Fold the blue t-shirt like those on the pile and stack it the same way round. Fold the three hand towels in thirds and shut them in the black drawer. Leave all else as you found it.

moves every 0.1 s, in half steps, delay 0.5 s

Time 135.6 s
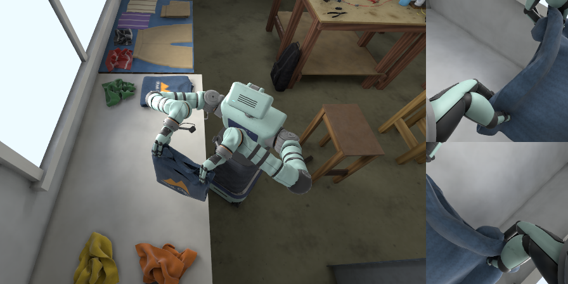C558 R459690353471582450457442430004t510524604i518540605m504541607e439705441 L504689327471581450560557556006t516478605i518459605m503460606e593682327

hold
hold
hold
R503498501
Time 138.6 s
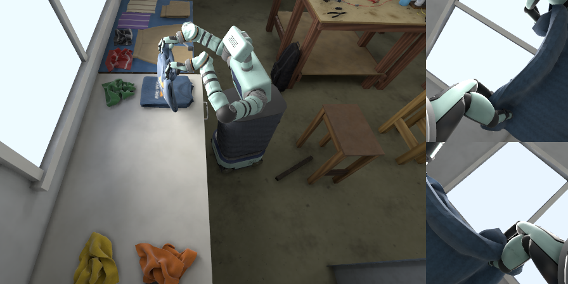C558 R441690522443581485421441480003t506524603i518538604m504542607e478701599 L455689472443581484582557498004t521478605i518459605m503463605e527687411

hold
hold
hold
hold
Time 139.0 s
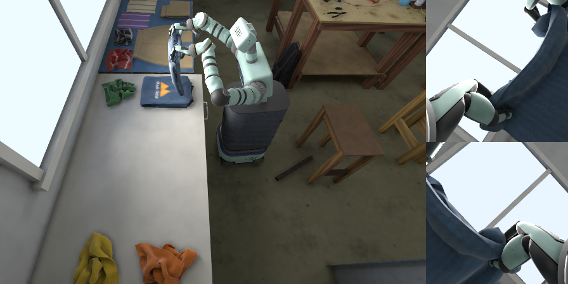C558 R451690554442581493420441491002t506525603i518538604m504542607e497701626 L458689503442581492581557487004t522477605i518459605m503464605e521687433

hold
hold
hold
hold
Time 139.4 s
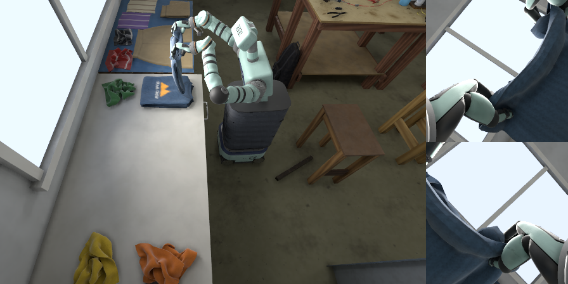C558 R453690558442581494419442492002t506525603i518538604m504542607e501701630 L458689507442581494581557485004t522477605i518459605m503464605e520687436

hold
R487492494 L487494494
R468490488 L468490488
R456490484 L456492482
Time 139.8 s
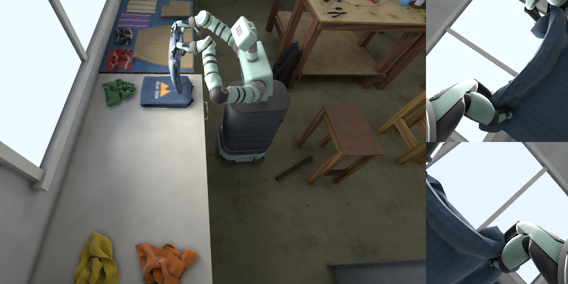C558 R453690559442581494419441493002t506525603i518538604m504542607e501701630 L459689507441581493581557485003t522477605i518459605m503464605e520687436

R452492483 L453494481
R448492483500498502500 L450492483
R446492484 L448492485
R446492486 L446492484500498502500
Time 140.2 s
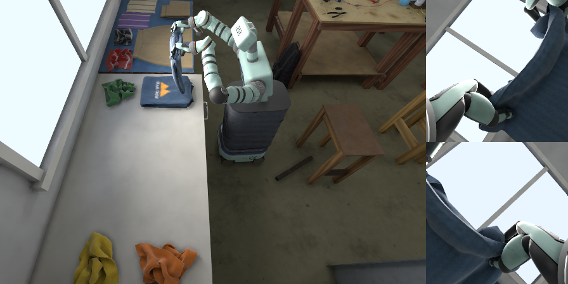C558 R451690558442581494419441493002t506525603i518538604m504542607e500701629 L457689507442581494581557485003t522477605i518459605m503464605e520687436

R444494486 L446492484
R440496485500498502500 L444494486
R439496487 L441498489
R439496489 L439498489
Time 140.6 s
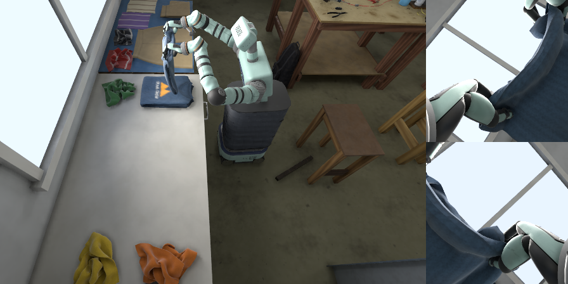C558 R439688554442581494419442492002t506524603i518538604m504542607e495703621 L444688502442581493581557485003t522477605i518459605m503464605e517691438

R439496489 L439496491
R441498489 L441496491
R443500492 L445498492
R442502494 L445500492
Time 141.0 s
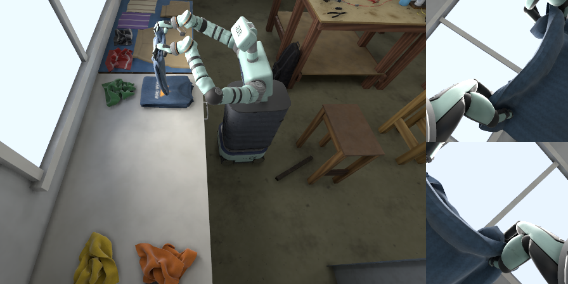C558 R427688551442581493419442491002t506524603i518538604m504542607e493705616 L433687500442581493581556486003t522477605i518459605m503464605e514693441

R442500494 L444502494e484502546
R446498494 L446502494
R450500495500500502500 L450500493502500502500
R454500494 L454502494
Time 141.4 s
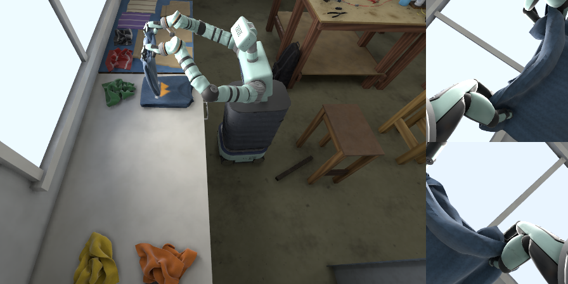C558 R413688548442581493419442491002t506524603i518538604m504542607e491705607 L419687498442581493581556486003t522477605i518459605m504464605e510695448

R460500495 L460502497
R480498498 L480500498
R498496500
L506496501
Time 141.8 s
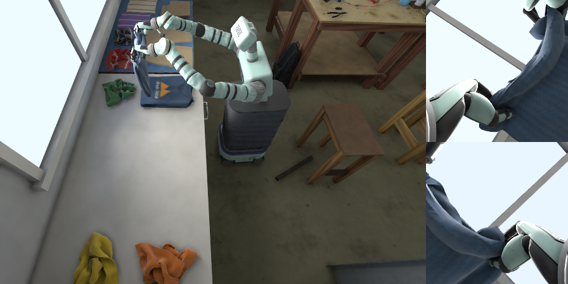C558 R399689547442581493419442491002t506524603i518538604m504542607e490703598 L406689496442581493581556486003t522477605i518459605m504464605e506695457

L506496501
hold
hold
hold
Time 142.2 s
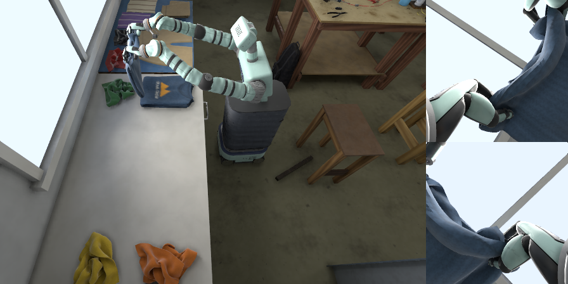C558 R390690546442581493419442491002t506524603i518538604m504542607e490700589 L396690495442581493581557486003t522477605i518459605m504464605e504695468

R508496503 L508498501
L510498502
R508496503 L510498502
hold
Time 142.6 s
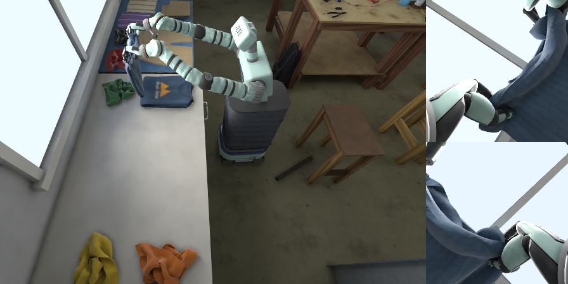C558 R390690545442581493419441491002t506525603i518538604m504542607e490700589 L396690495442581493581557486003t522477605i518459605m504464605e504695468

hold
hold
L506496499
hold
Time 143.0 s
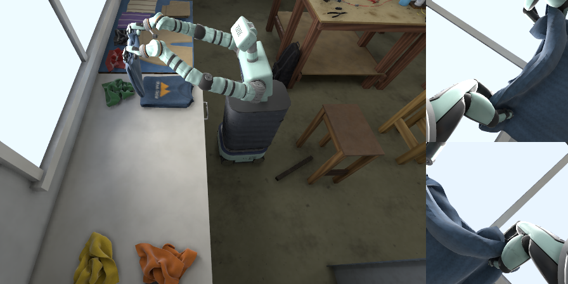C558 R391690546442581493419441491002t505525603i518538604m504542607e490700589 L397690495442581493581557486003t522477605i518459605m504464605e504695467

hold
R506512501 L508510499
R508526503499498504500 L509522497500500502500
R508532503 L509528497499498504500
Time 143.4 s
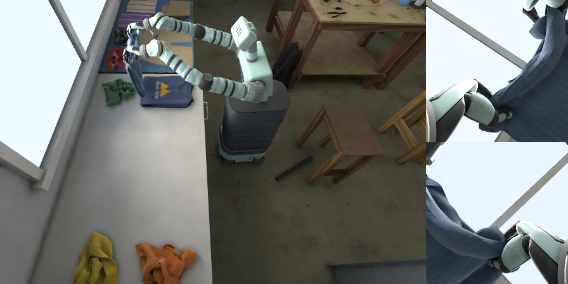C558 R391690546442581493419441491002t505525603i518538604m504542607e490700590 L397690496442581493581557486003t522477605i518459605m504464605e504695467

R506530503499500504500 L510528500499498504500
R509528504499500504500 L514526499499500504500
R513528504499500504500e498524524 L518526499499502504500
R521528506499500504500e499524530 L524526500499500504500
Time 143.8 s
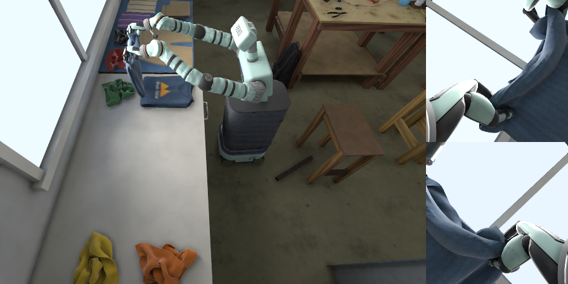C558 R391691546442581493419441491002t505525603i518538604m504542607e490701590 L397691496442581493581557486003t522477605i518459605m504464605e504696466

R527526507499500504500 L530526501499500506500
R533526506499500504500 L536526504499500506500e508516465
R538526503499500504500 L538528505499500504500
R542526505499500506500 L540526505499500504500
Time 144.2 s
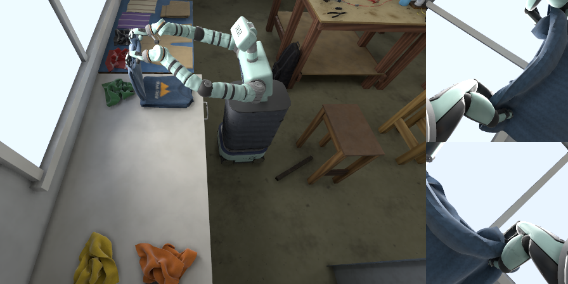C558 R391699546439579492422439491002t506525603i518538604m504542607e489708596 L398697495439579492579559486003t522477605i518459605m504464605e504700459

R539528507 L538528505499500504500
R537530507499500504500 L536530504499500504500
R536532504 L536530504
R534532504500500502500 L536532502500500502500
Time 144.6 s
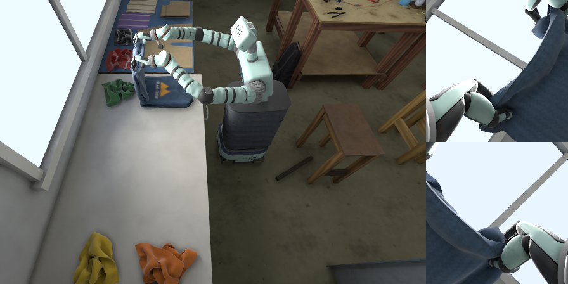C558 R397706547436576492424436492002t505525603i518538604m504542607e489715607 L405705496436576492576563486003t522477605i518459605m504464605e506705449

R534532504499500504500 L536532504499500504500
R536532504 L536532504
R536532504502500502500e508522522 L536532504500500502500
R538530505501500504500e510520522 L536532504499500504500e507520485
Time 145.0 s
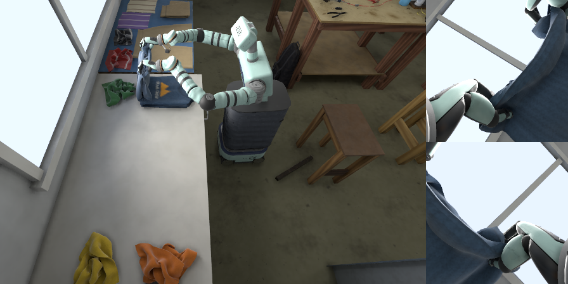C558 R404712548433574491426433492002t505525603i518538604m504542607e490721612 L412711497433574491574565486003t522477605i518459605m504464605e508709444

R537530507499500504500 L534530502499500504500
R537532507 L536530502499500504500
R536534504500500502500 L538534505
R534532504499500504500 L536534504499500504500
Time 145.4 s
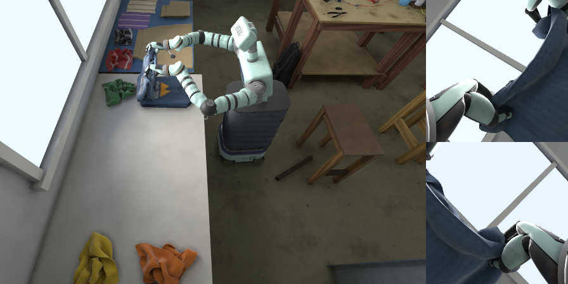C558 R412720549432572491428431492002t505525603i518538604m504542607e492728618 L419718498432572491573567485003t522477605i518459605m504464605e510715439

R533532506499500504500 L536532502
R536532504499500504500 L536532504499500504500
R536530502499500504500 L535532506499500504500
R536532502e512522512 L535534506499500504500e505524495
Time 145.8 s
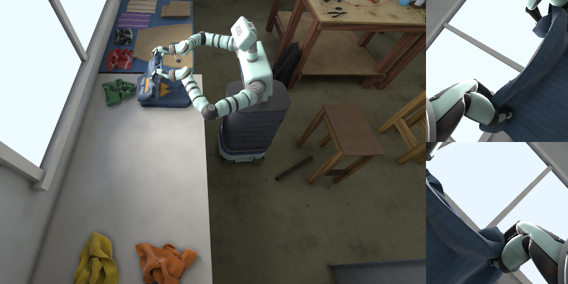C558 R419727550430570491430429492002t505525603i518538604m504542607e495733623 L426726499429570491571569485003t522477605i518459605m504464605e512719435

R536534504501500504500 L536534504499500504500
R534532504 L536530504499500504500
R534530502499500504500 L536528504499500504500
R534530502499500504500 L536528502
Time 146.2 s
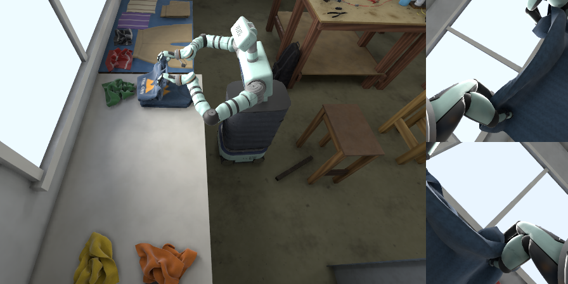C558 R427735551427568491432427493002t505525603i518538604m504542607e498740626 L434734499427568491569571485003t522477605i518458605m504464605e514726432

R534530504499500504500 L536530502499500504500
R534528504499500504500e516520511 L534530504e508526499
R534528504e515518509 L534532504499500504500e508524499
R532528506500500502500e517520509 L532530504499500504500e508526499
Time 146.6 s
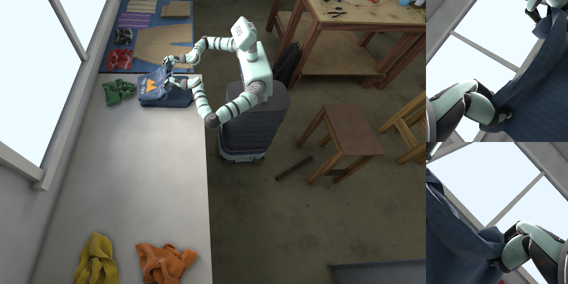C558 R435744552425566491434425493002t505525603i518538604m504542607e502747629 L442742501425566491566573484003t522477605i518458605m503464605e516733430

R532528504499500504500e517522507 L530528503e508528499
R530524503499500504500 L530526503499498504500e508526501
R530526505499500504500 L532526504
R530526505 L530524505499500504500
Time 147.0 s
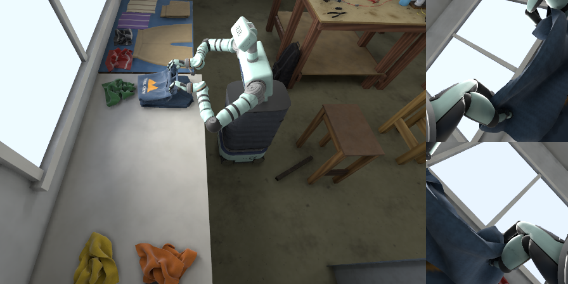C558 R441750553424564490437423493002t505525603i518538604m504542607e505751631 L449749501424564491565575484003t522477605i518458605m503464605e518738430

R528524503500500502500 L526524505
R528522503499500504500 L524524502500500502500
R528522503 L526522503500500502500
R526522503 L526520503500500502500
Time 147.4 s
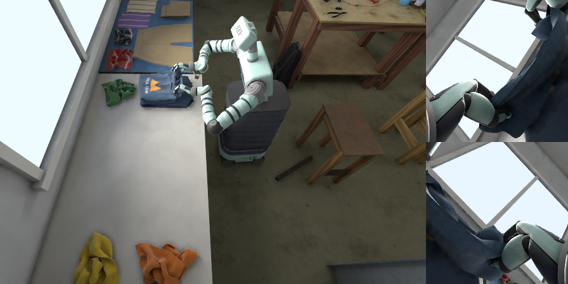C558 R447757554422562490438422493002t505525603i518538604m504542607e509756633 L455756502422562490563576484003t522477605i518458605m503464605e520744429

R524520502502500502500e509510504 L522518502499500504500
R516510503
R506502501500500500500 L506502501
Li495527484
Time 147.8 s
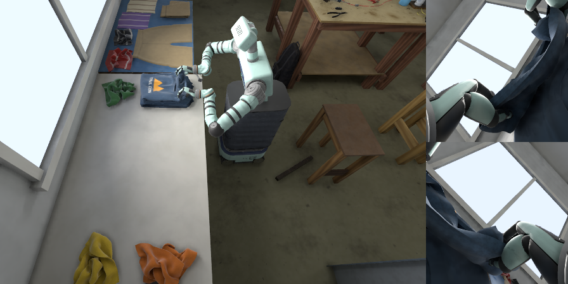C558 R453763554421560490440420494002t505525603i518538604m504542607e513761634 L461762503421560490561577484003t522477605i518458605m503464605e522750430

hold
hold
Rt511535484 Lt496463482
R504496501t510532487i497482489m501487492 L502496500500500498500t496467485i496522487m501507494
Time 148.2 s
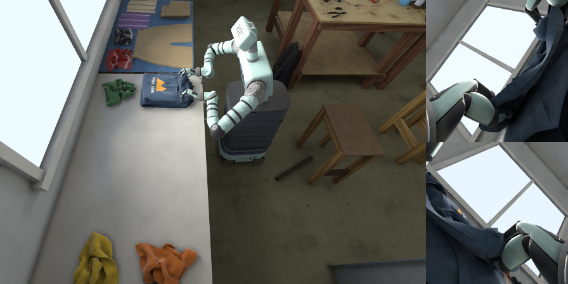C558 R458767555420559490442419493003t506525603i518539604m504542607e516763635 L465765503420559490559579484003t522476605i518458606m503463605e524754430

R506492501t508517496i499497498m500499496 L504494501t493481494i499507496m500495499
R508490501t507501500i500514501m500513499 L506492501t491498499i499490499m500486500
R508488501t507495501i500516500m500513498 L506490501t491503500i499485500m500485501e496492499
R508488501t506493501i499515499m500512498 L506490501t491505500i499488499m500484500e494490499
R508488501t504493501i499511499m500506499 L504490499i499491499m500487500
Rt503496500i499507499m500502500 L502492498t496503499i500498499m500495499
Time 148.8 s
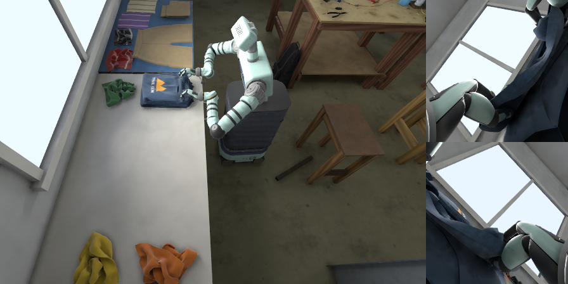C558 R458767555420559490441419494003t506525603i518539604m503543607e516763635 L465765503420559490560579484003t522476605i518458606m503463605e524754430

Rt500499500i500499500 Lt500501500i500501500m500501500
Rt499504500i500501501m500501501 L502496500t502499500
Rt499511498i500497500m500499499 Lt503492499m500501500
Rt501519495i500491498m500495498 Lt502484497i500507499m500502499
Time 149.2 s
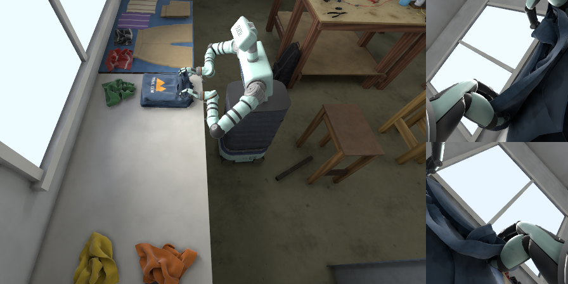C558 R459765555420559490441419494021t512522604i518556605m503556605e516763636 L466764504420559490560578484021t513478604i518443606m503446605e523753430

Rt501521493i500488497m500494498 Lt502479494i500511497m500505498
Rt501512496i500492498 Lt501487496i500508498m500504499
Rt500504499i500496499m500499500 Lt501495499i500504499
R500496500t500500501i500498500m500500501 L500496500t500499500i500502500m500501501
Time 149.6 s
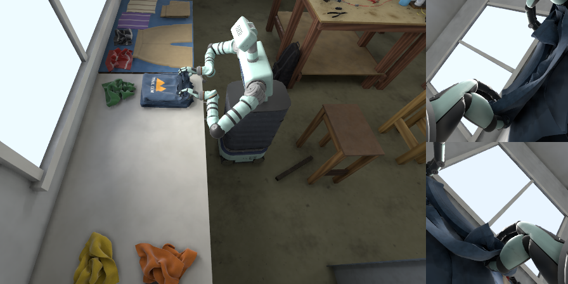C558 R460765555420559490441419494027t514520604i517561605m503559605e516763636 L466764504420559490560578484026t511480604i517441605m503442605e523753430

Rt500498501i500499500 L498496500t500500501i500501500
R500496498t500498501i500500501 Lt500501500i500501500
Rt499498501
Rt500498501 Lt499500500i500501500
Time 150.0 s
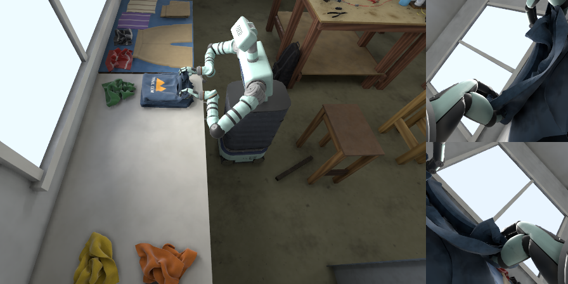C558 R460765555420559490441419494008t514534601i518556604m503554604e516763636 L466764504420559490560578484010t513468602i518445604m503445604e523753430

Ri500499500 Lt500500501
Lt500500501i499500500
Li500499500m500499500
Rt500500501m500500501 Li500501500m501500500
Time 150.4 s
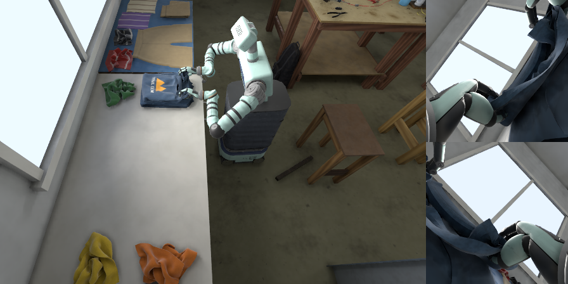C558 R459765555420559490441419494013t513530603i518558605m503554604e516763635 L465763504420559490560578484014t513471603i518445605m503445605e523752430

Ri500500499 Li500501500 B498500500
Lm500501500 B488500500
Ri500499500m500499500 B474500500
Rt500501499 B467500500
B470500500
B483500500
Rt500495500i500497500m500501500 Lt500504500i500501500m500501500
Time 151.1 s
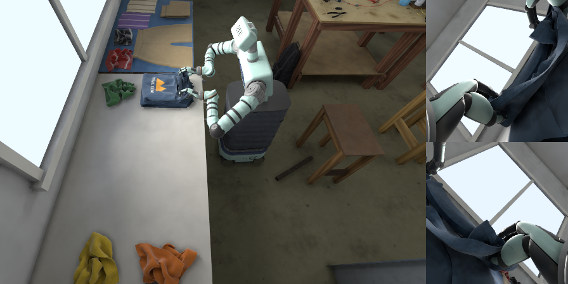C558 R459765555420559490441420494015t513528605i518557605m503554605e516763635 L465764504420559490560578484015t513472605i518445605m504444605e524752430

Rt500492500i500501500m500504500 Lt500507500i500497500m500497500
hold
hold
Lt500502500
